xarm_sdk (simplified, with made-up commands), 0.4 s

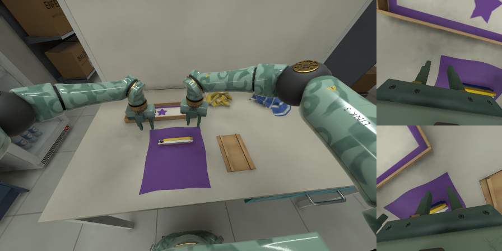R 577 -73 857, -1 0 -100, -29 -96 0, 38. L 584 151 846, 0 1 -100, 0 -100 -1, 41. Base. Head -6 49. Camera 169 -8 1309, 66 -6 -75, -10 -100 0
right.set_servo_cartesian([577.0, -72.7, 857.1, -179.9, 0.4, -17.0])
right.set_gripper_position(293)
left.set_servo_cartesian([583.6, 151.5, 846.4, -179.7, 0.1, 0.1])
left.set_gripper_position(317)
base.move(0.0, 0.0, 0.0)
head.move(-5.6, 48.7)

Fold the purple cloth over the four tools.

right.set_servo_cartesian([585.1, -82.4, 838.3, -179.9, 0.3, -5.9])
right.set_gripper_position(281)
left.set_servo_cartesian([587.8, 134.4, 831.5, -179.7, 0.2, 0.0])
left.set_gripper_position(294)
base.move(-0.1, 0.1, 0.0)
